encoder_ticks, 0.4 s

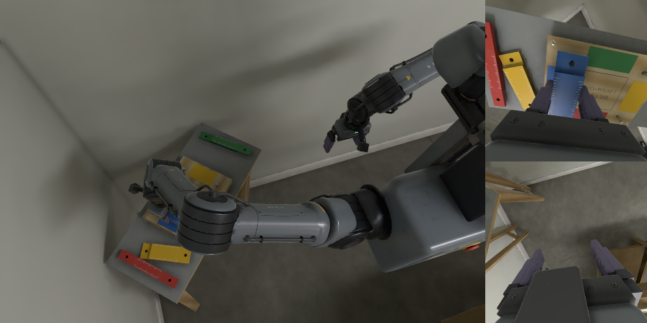R joints 110 1 -89 112 -84 19 -158, 314 64 195, 0 0 -100, 0 -100 0, 94. L joints -3 123 -41 103 -41 23 -32, 283 645 81, 0 0 -100, 72 -69 0, 49. Torso joints 479. Base. Camera -110 548 1132, 43 -15 -89, -28 -96 3
3296,2061,1036,3321,1095,2262,250,94,2014,3443,1583,3218,1583,2312,1687,49,479,0,0,2048

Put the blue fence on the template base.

3296,2061,1036,3320,1095,2262,250,94,2012,3440,1584,3217,1584,2309,1687,39,479,0,0,2048
